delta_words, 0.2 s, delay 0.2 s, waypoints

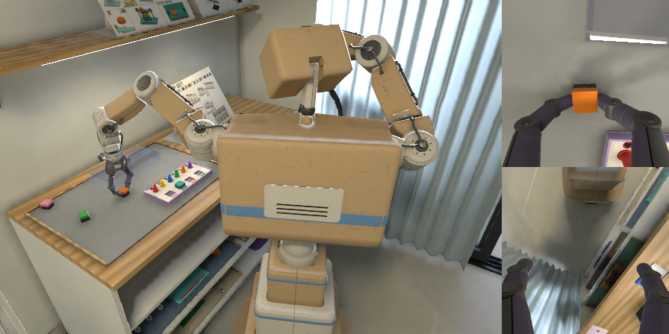R 244 520 1184, 0 100 0, -99 0 14, 126, tips 0 -74 146, 0 74 147. L -509 785 1086, 0 100 0, 46 0 89, 24, tips 0 20 145, 0 -21 146. Base. Camera 1600, -1 54 84, 100 2 0

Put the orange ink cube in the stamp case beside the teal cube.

R right 0 tipaway 0 L right 37 up 40 away 13 tipaway 0 close 14t500485494i500523491 B500500500
